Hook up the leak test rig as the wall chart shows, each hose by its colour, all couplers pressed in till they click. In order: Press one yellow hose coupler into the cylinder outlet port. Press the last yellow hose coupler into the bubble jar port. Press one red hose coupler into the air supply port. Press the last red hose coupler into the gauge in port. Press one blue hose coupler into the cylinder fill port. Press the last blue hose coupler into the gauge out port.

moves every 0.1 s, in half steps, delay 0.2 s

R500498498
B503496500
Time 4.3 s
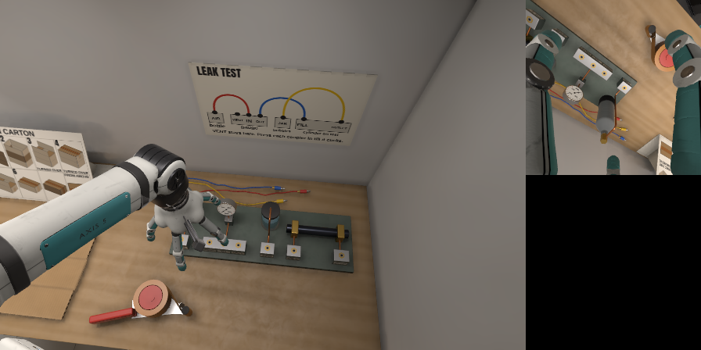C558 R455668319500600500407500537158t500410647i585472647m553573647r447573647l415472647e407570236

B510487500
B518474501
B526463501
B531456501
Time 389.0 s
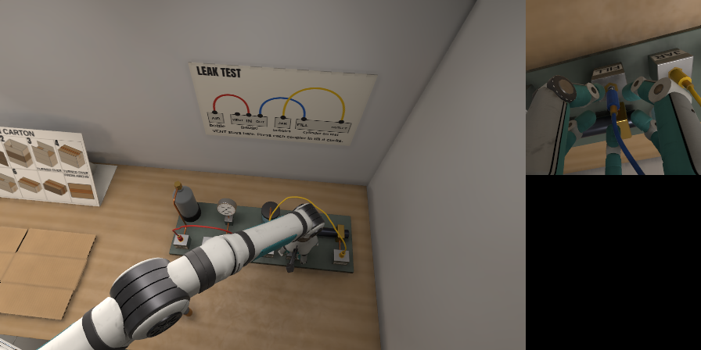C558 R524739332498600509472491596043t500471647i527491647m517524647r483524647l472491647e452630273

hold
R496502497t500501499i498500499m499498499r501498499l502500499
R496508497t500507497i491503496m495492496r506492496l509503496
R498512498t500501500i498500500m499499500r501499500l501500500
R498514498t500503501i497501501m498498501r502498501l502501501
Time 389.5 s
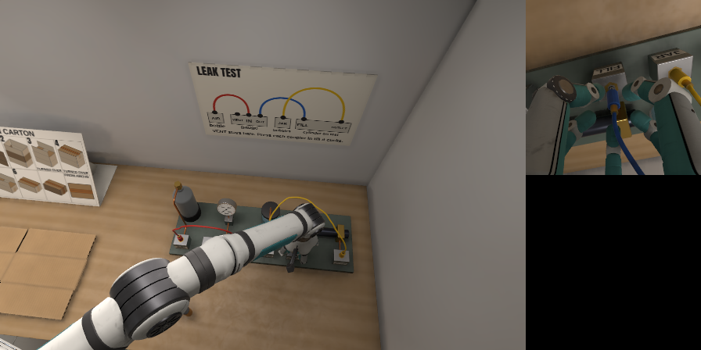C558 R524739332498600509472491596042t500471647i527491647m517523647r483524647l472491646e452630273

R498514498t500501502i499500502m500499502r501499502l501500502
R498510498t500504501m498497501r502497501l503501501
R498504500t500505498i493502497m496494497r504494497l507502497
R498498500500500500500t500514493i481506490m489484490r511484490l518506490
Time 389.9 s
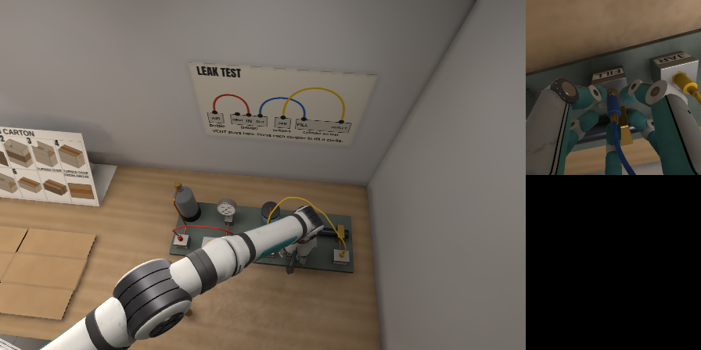C558 R524742332498600509472491596034t500475647i523493647m514520647r486520647l476492646e452632273

Rt500501500i500500501m500500501r500500501l501500500
Ri504499503m502503503r498503503l496499503
Rt500498501i501500501m500501501r500501501l499500501
Rt500514493i481507488m488484488r512483488l518506489
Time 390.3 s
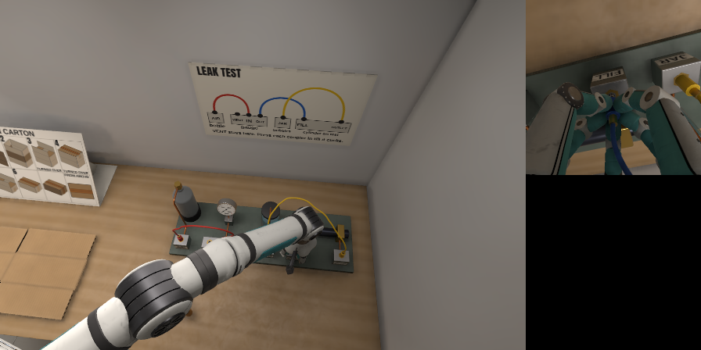C558 R524743332497600509472491596017t500483644i515495644m509512644r491513644l485495643e452633273

Rt500525484i467511474m480472474r520472474l532510475
Rt500498503i506498503m504505503r496505503l494498504
Rt500503498i493502496m496495497r504494496l506502497
Rt500514491i479507485m487483486r513482485l521507486
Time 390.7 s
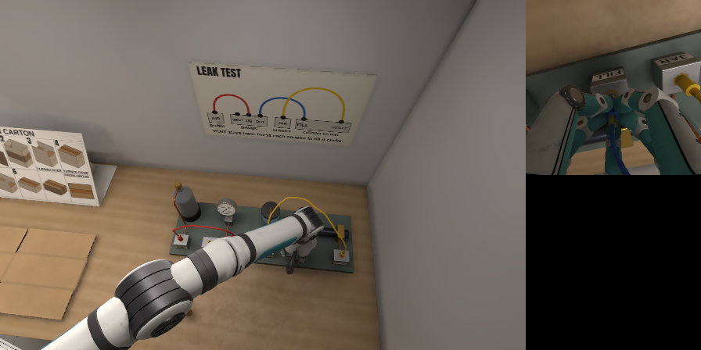C558 R524743332497600509472491596009t500486643i512496642m507509642r493510642l487495642e452633273

Rt500525481i467511471m480472471r521471470l533511471
Rt500523483m481473473r520473472l531511473
Ri469510473m481474473
hold
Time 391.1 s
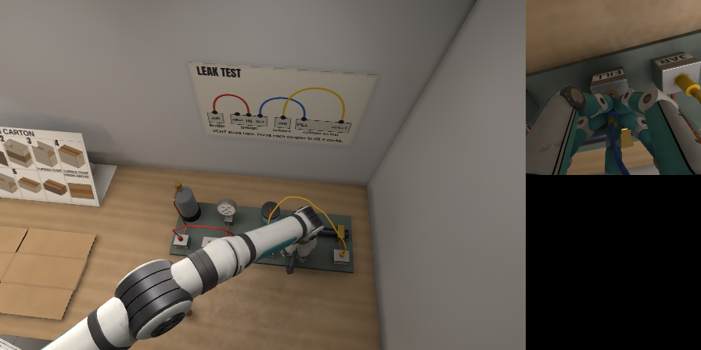C558 R524743332497600508472491596009t500486643i512496643m507509642r493510643l488495643e452633273

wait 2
R498500498
R498502498
R498504498
R498506500
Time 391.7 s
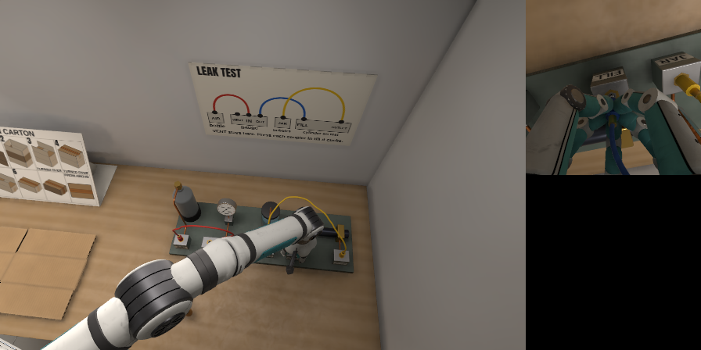C558 R524743332497600508472491596008t500487643i512497642m507509642r494510642l488495643e452633273

R498508500
R496510497
R496510497
R498510498
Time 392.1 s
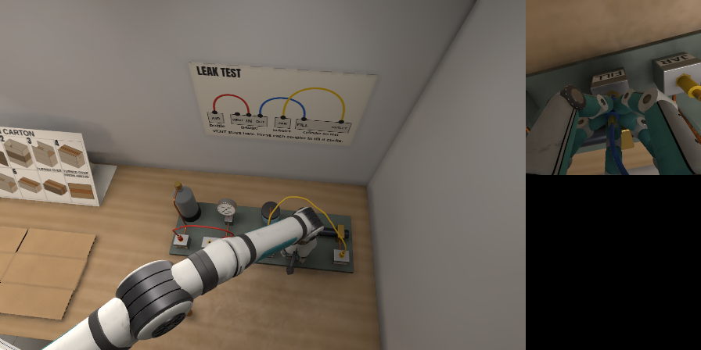C558 R524744332498600509472491596008t500487643i512497642m507509642r494510642l488495643e453634273

R498510498
R496512497
R496514499
R496516499
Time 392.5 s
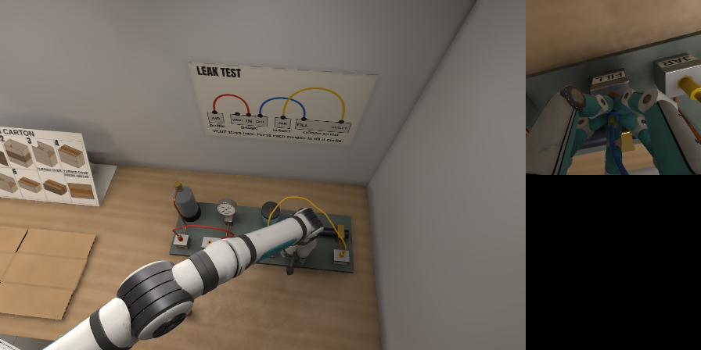C558 R524745332498600509472491596008t500487643i512497642m507509642r494510642l488495643e453635273

R496518497
R496518497
hold
hold
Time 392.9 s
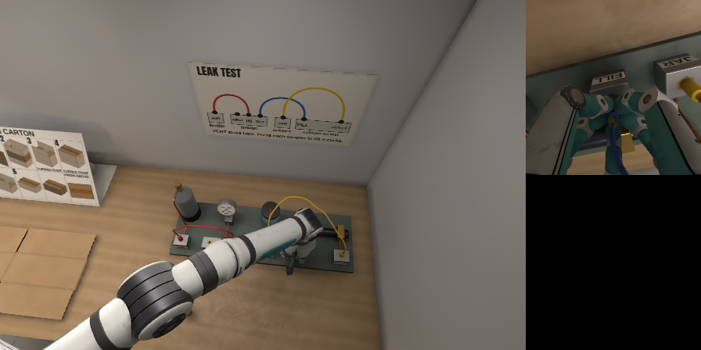C558 R524745332498600509472491596008t500487643i512497642m507509642r494510642l488495642e453635274

R498518498
R498520498
R498520498
hold
hold
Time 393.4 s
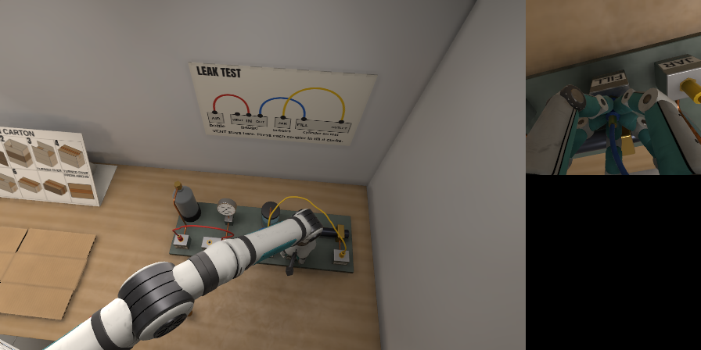C558 R524746332498600509472491596008t500487643i512497642m507509642r494510642l488495642e453636274

R496518497
R496522497
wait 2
R498518498
R498514498
R496510497
R496506497
R498502498
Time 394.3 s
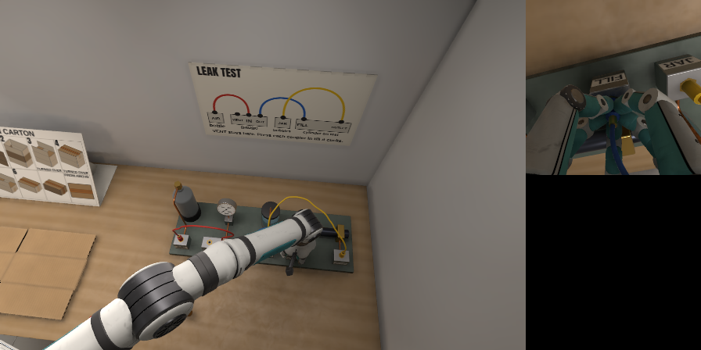C558 R524746332498600509472491596008t500487643i512497642m507509642r494510642l488496642e453636274

R498500498
hold
hold
R498498498
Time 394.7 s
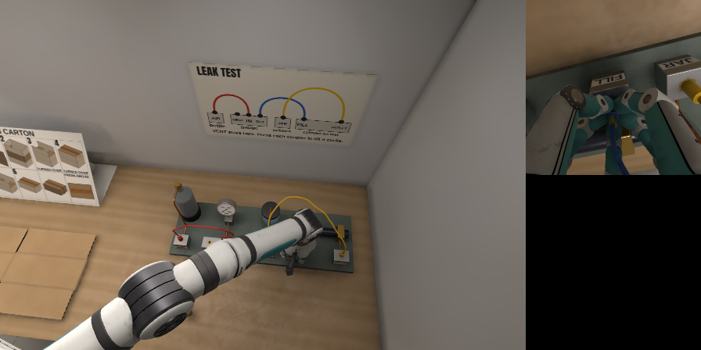C558 R524746332497600508472491596008t500487643i512497642m507509642r494510642l488496642e453636274

R498496498
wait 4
R498494498
hold
hold
hold
R500492498
hold
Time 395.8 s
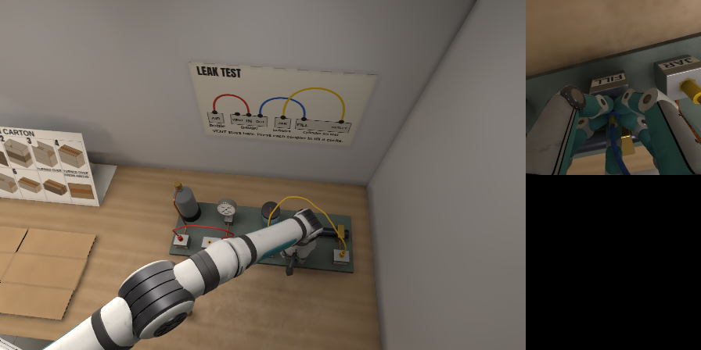C558 R524746332497600508472491596008t500487643i512497643m507509642r494510643l488496642e453635273

hold
R498494498
R500496498t500522484r518474473l530510474
Rt500515490i477507483m486481483r513480483l522508483
Rt500502499i494501497m496496497r503495497l506503497
Rt500489503i510496503m507510503r493509503l490497503
Rt500484504i516494504m510515504r489514504l484495504
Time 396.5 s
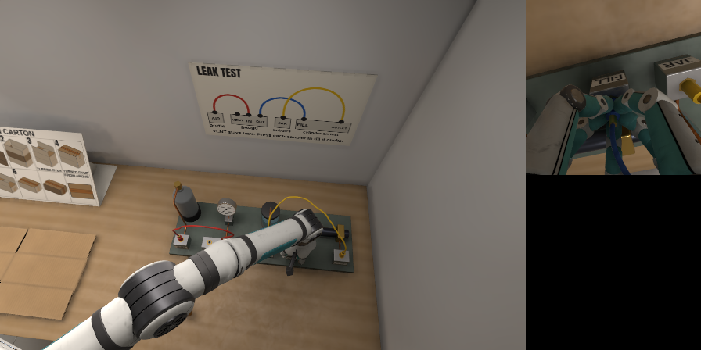C558 R524746332497600509472491596009t500486643i512497643m507509643r493510643l488495643e453635273

Rt500482503i518493503m512516503r487515503l482495503
Rt500492501i511496502m507510502r493509502l489497502
R496498499i503499501m502503501r498503501l497499501
R496496499t500502500m499499500l501500500
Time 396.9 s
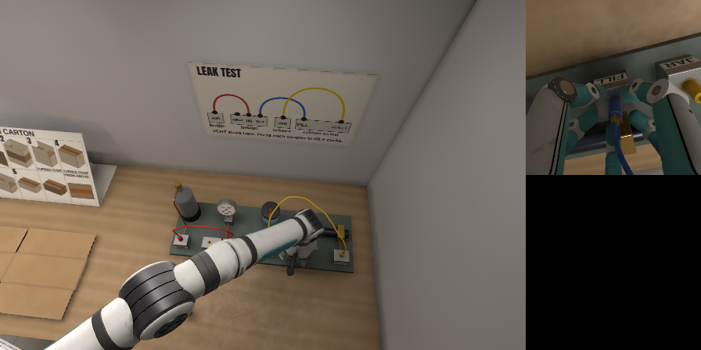C558 R525746331497600509472491596045t500469647i529490647m518524646r482524646l471491646e453635273

R496484499r501499500
R496472497
R500460492
R503452486
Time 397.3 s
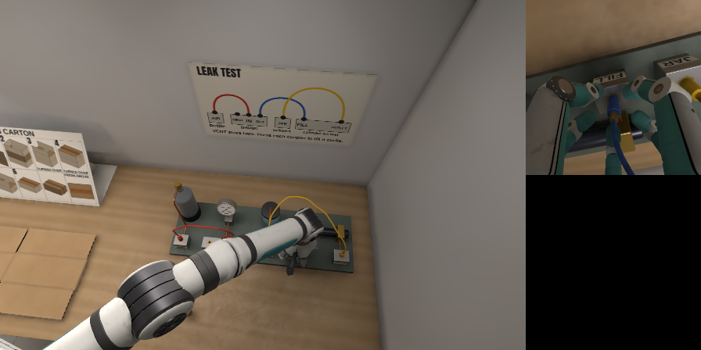C558 R524743331497600509472491596043t500471647i528491647m517524647r483524647l472491647e452633273

R507450477i500500499
R513454466
R515460454
R516466448
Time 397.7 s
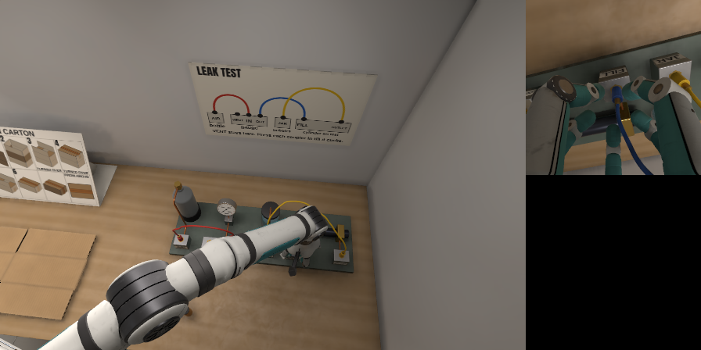C558 R526734327498600509472491596043t500471647i528491646m517524646r483524647l472491647e452625270

R509470453500504500500
R501472462498508500500
R494474470498516502500
R489476473498526502500
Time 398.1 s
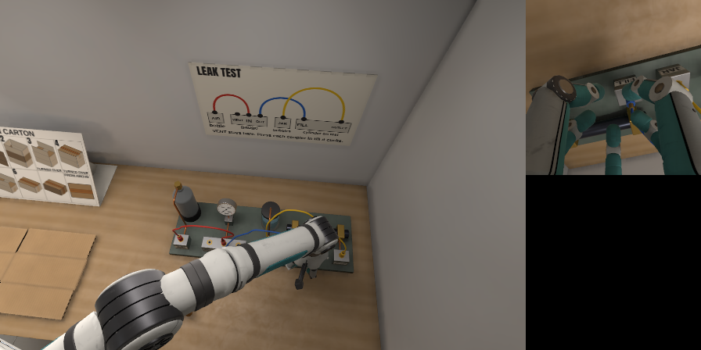C558 R529728318498600509474491596043t500471647i528491646m517524646r483524647l472491647e453619266

R487478475496530501500
R484476478496530499500
R481478480496532501500
R479478482496532501500
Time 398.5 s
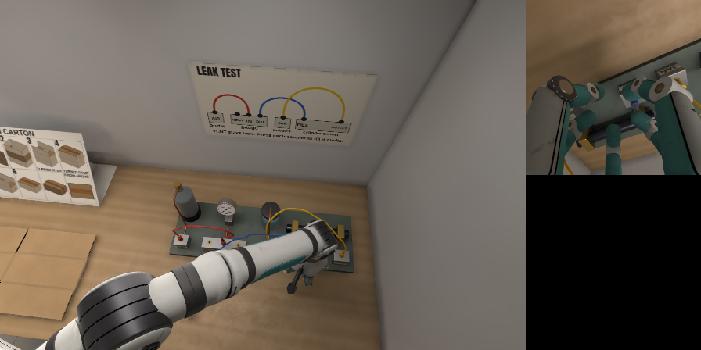C558 R527723312499600507493493599043t500471647i528491646m517524646r483524647l472491647e451612263

R479480484498530502500
R476480485498530500500
R474484487496532499500
R471484490496530501500
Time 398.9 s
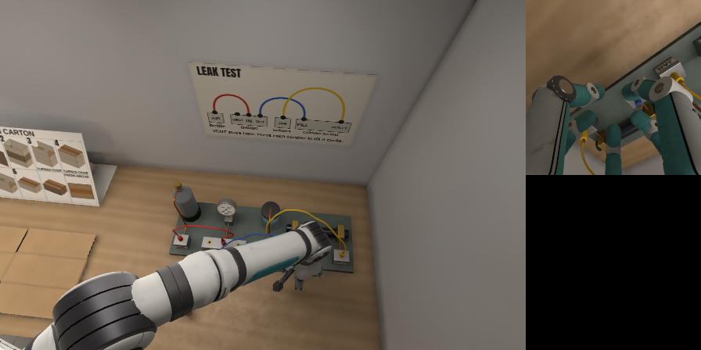C558 R523719309499600505516495599043t500471647i528491646m517524646r483524647l472491647e448605261

R469484494498530502500
R464486497498530502500
R459490500496530501500
R459492502496530501500
